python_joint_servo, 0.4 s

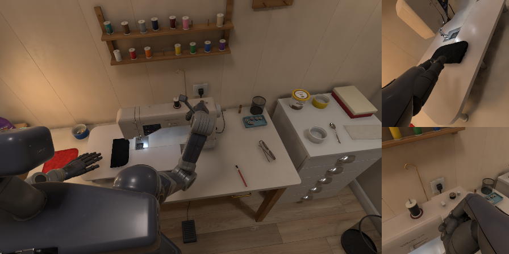R joints 38 45 10 116 32 -115 37, 454 -383 1080, 46 50 -74, 72 -69 -2, 0, tips 21 44 80, 17 48 125, 6 43 75, -10 40 66, -23 39 60. L joints 38 -18 -26 129 28 -81 -52, 362 128 837, 18 -8 -98, -76 63 -19, 30, tips 56 -104 74, 27 -144 97, 4 -154 102, -18 -145 97, -39 -123 85. Torso joints 545. Base. Camera -173 -343 1749, 64 -5 -77, -12 -99 -4
right.servo_j([0.668, 0.779, 0.182, 2.029, 0.559, -2.015, 0.642])
right.gripper.move(0.000)
right.move_thumb(0.021, 0.044, 0.080)
right.move_index(0.017, 0.048, 0.125)
right.move_middle(0.006, 0.043, 0.075)
right.move_ring(-0.010, 0.040, 0.066)
right.move_little(-0.023, 0.039, 0.060)
left.servo_j([0.658, -0.306, -0.454, 2.252, 0.494, -1.410, -0.904])
left.gripper.move(0.030)
left.move_thumb(0.056, -0.104, 0.074)
left.move_index(0.027, -0.144, 0.097)
left.move_middle(0.004, -0.154, 0.102)
left.move_ring(-0.018, -0.145, 0.097)
left.move_little(-0.039, -0.123, 0.085)
torso.move(0.545)
base.move(0.000, 0.000, 0.000)

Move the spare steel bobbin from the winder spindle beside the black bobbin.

right.servo_j([0.808, 0.954, 0.017, 1.798, 0.641, -1.969, 0.650])
left.servo_j([0.657, -0.301, -0.456, 2.256, 0.492, -1.416, -0.896])
left.move_index(0.027, -0.143, 0.097)
left.move_ring(-0.018, -0.144, 0.098)
torso.move(0.543)
